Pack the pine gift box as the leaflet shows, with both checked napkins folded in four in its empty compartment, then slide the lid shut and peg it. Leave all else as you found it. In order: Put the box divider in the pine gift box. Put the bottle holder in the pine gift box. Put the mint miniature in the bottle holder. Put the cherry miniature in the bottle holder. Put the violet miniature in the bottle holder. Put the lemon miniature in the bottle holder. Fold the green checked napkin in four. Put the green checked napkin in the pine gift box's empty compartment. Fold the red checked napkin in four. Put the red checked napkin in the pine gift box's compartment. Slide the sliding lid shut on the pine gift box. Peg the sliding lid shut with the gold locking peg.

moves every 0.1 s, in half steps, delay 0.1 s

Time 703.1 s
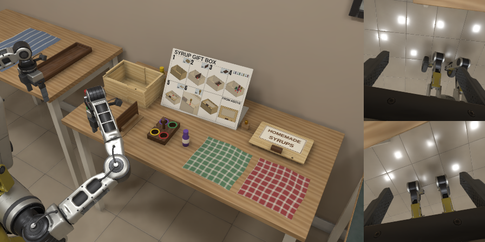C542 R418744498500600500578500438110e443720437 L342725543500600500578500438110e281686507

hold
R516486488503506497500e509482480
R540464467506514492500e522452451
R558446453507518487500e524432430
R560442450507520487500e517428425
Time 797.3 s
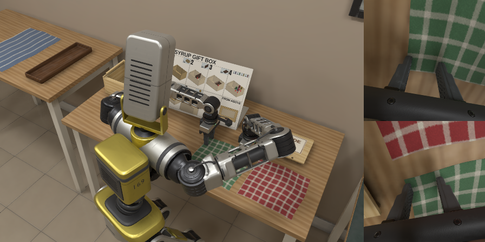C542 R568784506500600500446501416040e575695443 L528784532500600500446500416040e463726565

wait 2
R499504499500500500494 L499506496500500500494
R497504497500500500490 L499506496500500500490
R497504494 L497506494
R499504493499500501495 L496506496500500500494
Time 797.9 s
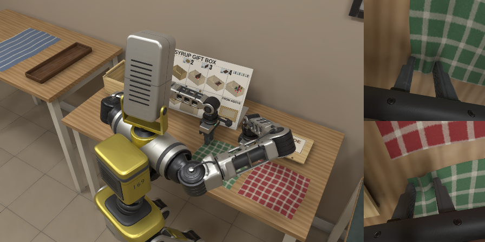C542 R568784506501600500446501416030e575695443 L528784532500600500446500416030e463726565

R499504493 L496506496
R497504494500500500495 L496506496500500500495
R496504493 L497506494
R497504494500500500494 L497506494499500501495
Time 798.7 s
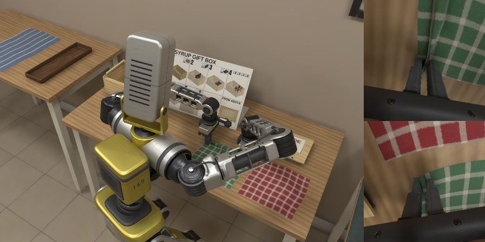C542 R567784504500600500446500416010e576694442 L526784530500600500446500416010e463727565

R497504494 L496504493
R497504494 L497504494499500501495
R499504493 L496504496
R499504493 L496504496
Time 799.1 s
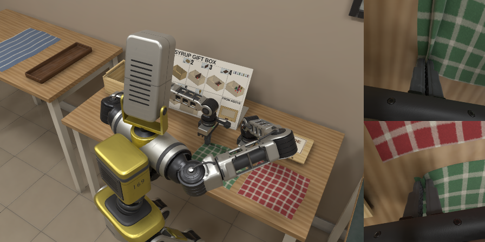C542 R566784503500600501446501416007e576694441 L526784529500600500446500416002e463727565

R497504494
hold
hold
hold
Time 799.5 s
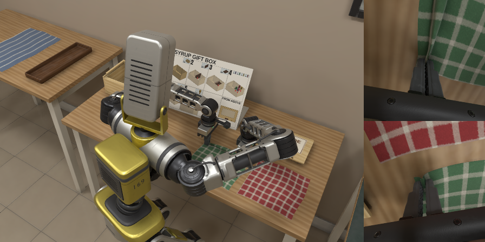C542 R566784503500600501446501416007e576694441 L525784529500600500446500416002e463727565

hold
R500492497 L499492499
R499478496 L497478497
R497468497 L499468496
R494468494 L496468493
R493470490 L493470490
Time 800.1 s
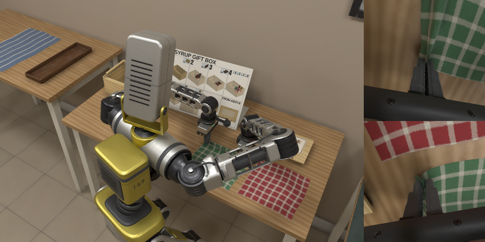C542 R565780502500600500446501416007e576692439 L525780528500600500446500416002e463725565

R490470484 L489470486e503480503
R486470477 L488470479
R484472471 L486474474
R482478470 L481478471
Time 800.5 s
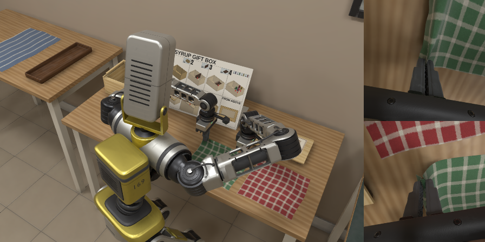C542 R563774499500600501446501416007e576688435 L523774525500600500446500416002e463722566

R482482470 L477482470
R479488467 L477488467
R478494466 L478494466
R478502468 L478502466
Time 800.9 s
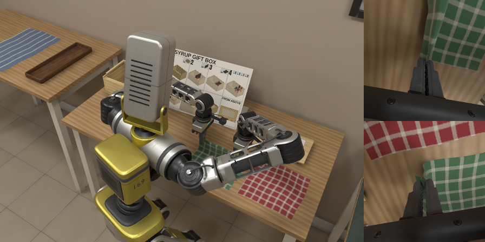C542 R559770492500600501446501416007e576685428 L518770518500600500446500416002e464720566

R478510468e509516478 L479510467
R479518470 L481518468
R481522471 L481522471
R484524474 L481524474
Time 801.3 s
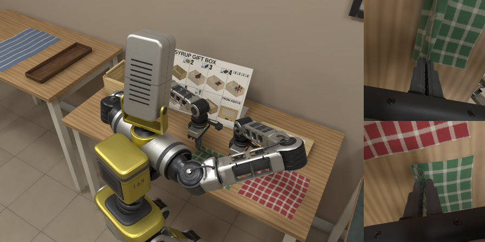C542 R554771485500600501446501416007e577687423 L514772511500600500446500416002e466722564

R485526476e507524487 L485526476
R486526480e510534487 L486526477
R489526483 L489524483
R492522489 L490522487
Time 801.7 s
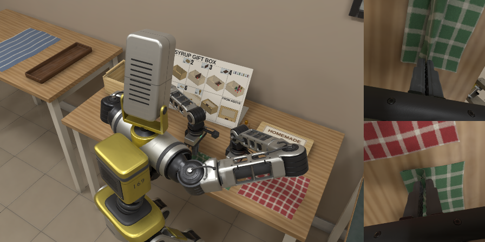C542 R551777480500600500445500416007e579691420 L510777505500600500446500416002e467725563

R493518490 L493518490
R496510493 L496510493
L499504499
R500500500
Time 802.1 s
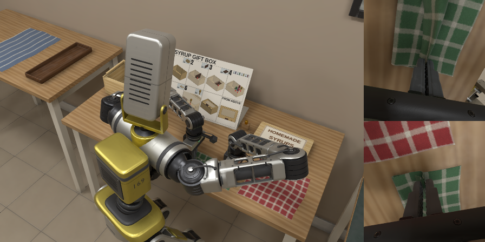C542 R549781477500600500446501416007e580694420 L509781503500600500446500416002e467728562

hold
hold
hold
R497504494 L497504494
R495508491 L495506491
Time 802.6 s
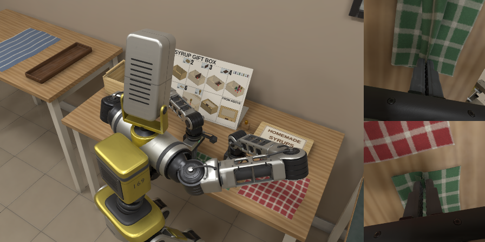C542 R549781477500600500446501416007e580694420 L509781503500600500446500416002e467728562

R496506493
L499502499
hold
hold
R499500496500498500506 L497500494500500500514
